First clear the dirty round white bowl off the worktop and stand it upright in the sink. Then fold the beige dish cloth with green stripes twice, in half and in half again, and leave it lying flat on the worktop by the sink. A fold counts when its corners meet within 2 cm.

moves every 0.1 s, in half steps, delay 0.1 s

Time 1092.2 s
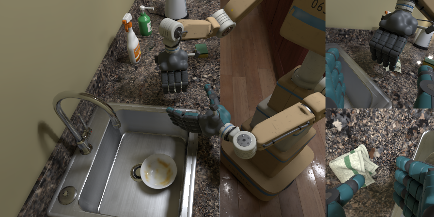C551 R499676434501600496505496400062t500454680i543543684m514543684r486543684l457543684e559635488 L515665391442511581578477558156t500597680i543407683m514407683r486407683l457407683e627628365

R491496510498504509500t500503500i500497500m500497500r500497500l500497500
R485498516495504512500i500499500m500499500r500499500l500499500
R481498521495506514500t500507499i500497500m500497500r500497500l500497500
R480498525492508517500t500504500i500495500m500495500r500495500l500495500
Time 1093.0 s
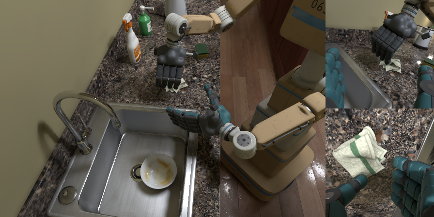C551 R490676442479597489496488401049t500462680i543537683m514537683r486537683l457537683e563637500 L515665391443511581578477558156t500597680i543407683m514407683r486407683l457407683e627628365

R492500512491510522500t500503501i500493500m500493500r500493500l500493500
R496498510494510521500t500504501i500495500m500495500r500495500l500495500
R499498507494510521500i500495500m500495500r500495500l500495500
R503506503494506516500t500505500i500495500m500495500r500495500l500495500
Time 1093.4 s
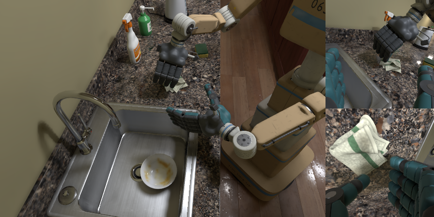C551 R487677445461591486490481402038t500466680i543530683m514530683r486530683l457530683e571642508 L515665391443511581578477558156t500597680i543407683m514407683r486407683l457407683e627628365

R504514501496504510500t500505500i500495500m500495500r500495500l500495500
R503518503t500505500i500496500m500496500r500496500l500496500
R503518503t500504499i500499500m500499500r500499500l500499500
Rt500502500i500499500m500499500r500499500l500499500
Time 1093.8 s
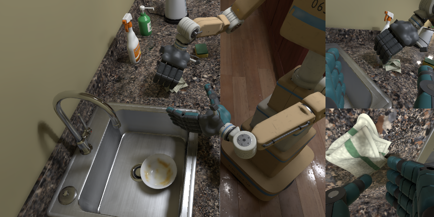C551 R487680445457589485489478403029t500471680i543525683m514525683r486525683l457525683e575644509 L515665391443511581578477558156t500597680i543407683m514407683r486407683l457407683e627628365

Rt500503499i500499500m500499500r500499500l500499500
R503496500t500507498i500497499m500497499r500497499l500497499
Rt500501500i500499500m500499500r500499500l500499500
R503498500t500503500i500499500m500499500r500499500l500499500
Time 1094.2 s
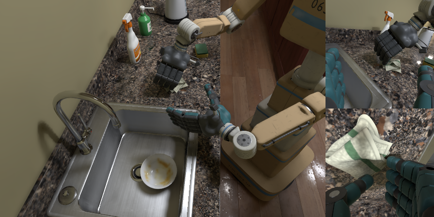C551 R487681445457589485489478403023t500475679i543523683m514523683r486523683l457523683e576644509 L515665391443511581578477558156t500597680i543407683m514407683r486407683l457407683e627628365

R504500498t500498502i500501501m500501501r500501501l500501501
R504504498503500500500t500498501
R504506498
R503506497504500501500
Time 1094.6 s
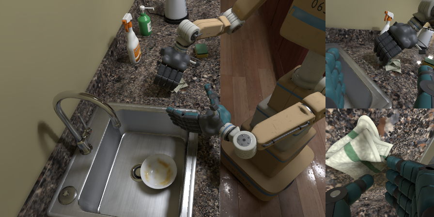C551 R488683445457589486489480403025t500473680i543524684m514524684r486524684l457524684e576645508 L515665391442511581578477558156t500597680i543407683m514407683r486407683l457407683e627628365

R503506500504498501500
R501504501503498500500
R501502501
hold
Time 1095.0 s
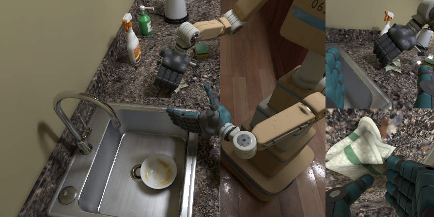C551 R487685445457590488490482402026t500473680i543524684m514524684r486524684l457524684e577646506 L515665391442511581578477558156t500597680i543407683m514407683r486407683l457407683e627628365

hold
hold
hold
Rt500499500
hold
R503498500
hold
R503498500
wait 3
Rt500498501e491504492 L507492501e494502497
R504496498e487512493 Le500518500
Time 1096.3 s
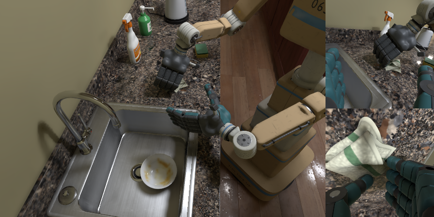C551 R487685445457590488490482402026t500473680i543524684m514524684r486524684l457524684e577646506 L515665391442511581578478558156t500597680i543407683m514407683r486407683l457407683e627629365

Re483518495 Le501528501
Re481520496 L504492501e501534501
Rt500499500e479524497 Le501538501
Re476524497 Le500538500
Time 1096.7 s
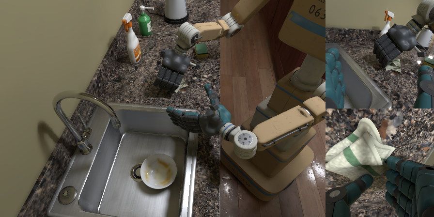C551 R488685445457589488490482402027t500472681i543524684m514524684r486524684l457524684e574651507 L515665391442511581578477559156t500597680i543407683m514407683r486407683l457407683e630639367

Re476524497 Le499536499
Re476522497 Le496534499
Re479520497 L504496501e494528497
Re483514495 Le493520496
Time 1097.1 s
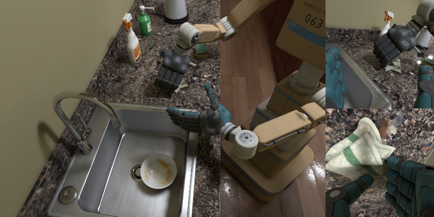C551 R488685445457589488490482402026t500472680i543524684m514524684r486524684l457524684e571655508 L516665391442511581578477559156t500597680i543407683m514407683r486407683l457407683e631647368

R501498501
Re491504495 L504496501e491502495
R503498500
hold
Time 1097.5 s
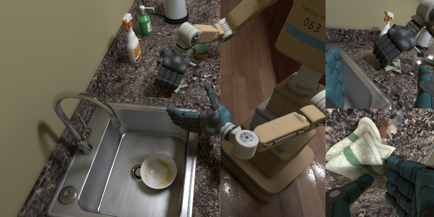C551 R487685445457589488490482402026t500472680i543524684m514524684r486524684l457524684e569657509 L516665391442511581578477558156t500597680i543407683m514407683r486407683l457407683e632651368

hold
hold
R503498500503500503500
R504498498506500503500
R503498497507500504500t500499500
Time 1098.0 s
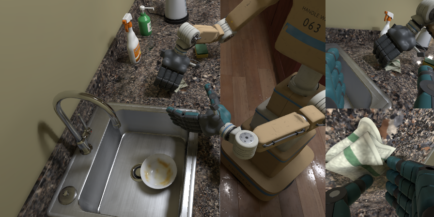C551 R487685445457589488490483402026t500472680i543524684m514524684r486524684l457524684e569658508 L516665392442511581578477558156t500597680i543407683m514407683r486407683l457407683e632651368

R501498499507498504500t500499500
Rt500499500
Rt500501500
hold
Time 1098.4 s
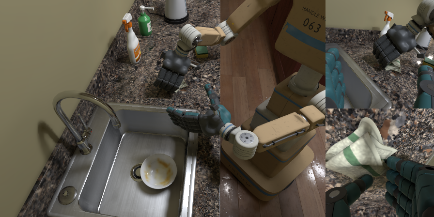C551 R487685445455589492492487401026t500472680i543524684m514524684r486524684l457524684e570659505 L516665391442511581578477558156t500597680i543407683m514407683r486407683l457407683e632651368

hold
Ri500500499
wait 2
R502496504487500502500
R502494507472500504500t500502501i500497500m500497500r500497500l500497500
R503492511465500506500t500503499i500498499m500498499r500498499l500498499
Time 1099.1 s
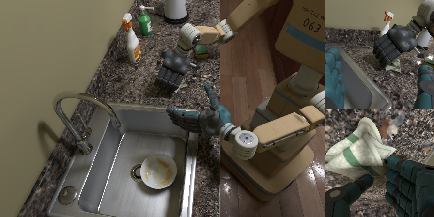C551 R487685445454588487491481402025t500473680i543524684m514524684r486524684l457524684e570659508 L515665391443511581578477558156t500597680i543407683m514407683r486407683l457407683e631651368

R506492511466502507500t500508498i500496499m500496499r500496499l500496499
R506494508472502507500t500514495i500494498m500493498r500493498l500493498
R506496505478502507500t500516494i500492498m500492498r500492498l500492498
R504498504486502503500t500515494i500493498m500493498r500493498l500493498
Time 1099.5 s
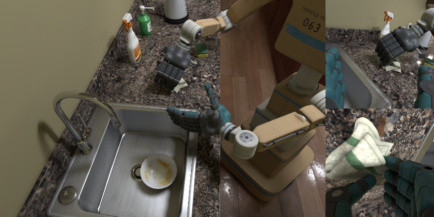C551 R488684447450581469491459409012t500482678i543519682m514519682r486519682l457519682e574654525 L516665392443511581578477558156t500597680i543407683m514407683r486407683l457407683e631651368

R504498504493502502500t500510496i500495499m500495499r500495499l500495499
Rt500504499
Rt500500501
Rt500497503i500500501m500500501r500500501l500500501
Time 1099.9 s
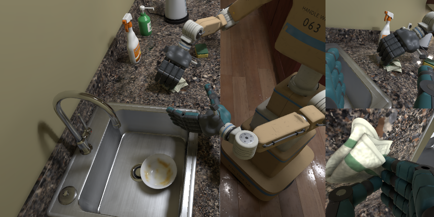C551 R488684447449579465491455411000t500491675i543513681m514513681r486513681l457513681e576653530 L516665391443511581578477558156t500597680i543407683m514407683r486407683l457407683e631651368

Rt500495503i500501501m500501501r500501501l500501501
Rt500494503
Rt500495503i500501501m500501501r500501501l500501501
Rt500495503i500501501m500501501r500501501l500501501
Rt500495502i500501501m500501501r500501501l500501501
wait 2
Rt500498501
hold
R504494498506500500500
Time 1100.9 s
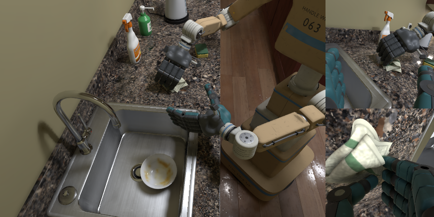C551 R488684447449579465491455411006t500483679i543515683m514515683r486515683l457515683e576653530 L516665391443511581578477558156t500597680i543407683m514407683r486407683l457407683e631651368

R504488496511500497500
R504484493517500494500
R502484491520500494500
R503488494520498494500t500499500i500501500m500501500r500501500l500501500
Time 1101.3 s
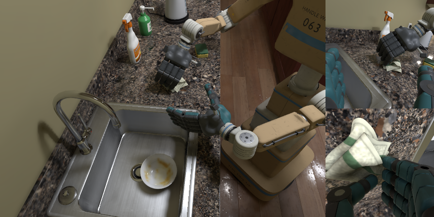C551 R488683447451582471490462408007t500482680i543515683m514515683r486515683l457515683e573654525 L516665392442511581578477558156t500597680i543407683m514407683r486407683l457407683e631651368

R503490497517498494500t500498500i500502500m500502500r500502500l500502500
R503492497517500494500t500497500i500503500m500503500r500503500l500503500
R501494499520500494500i500501500m500501500r500501500l500501500
R500496497517496494500t500493500i500506500m500506500r500506500l500506500
